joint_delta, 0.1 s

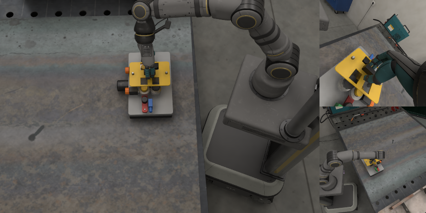R joints -8 31 2 78 35 83 -111, 469 169 129, 0 0 -100, -39 92 0, 27, tips 13 19 105, 20 59 106, 5 59 105. Torso joints 505. Base. Camera 216 764 1215, 14 -40 -91, -93 -36 1

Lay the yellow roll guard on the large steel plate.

R500500500500500500500489t500506500i500494500m500495500 B500500500
